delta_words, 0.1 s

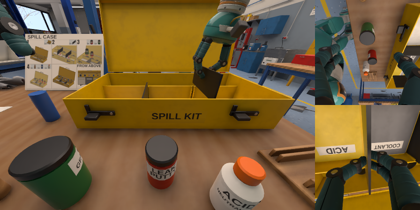R 151 81 345, -15 98 10, -99 -15 -3, 0, tips 0 -8 144, 12 8 146, -12 7 147. L -179 -2 90, 26 97 -2, 9 0 100, 104, tips 0 62 145, 12 -60 146, -12 -60 146. Base. Head 0 30. Camera 1066, 0 50 87, 100 0 0

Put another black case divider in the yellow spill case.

R left 1 down 3 near 5t500526485i500476487m500476487 L right 0 open 1t500500500i500500500m500500500
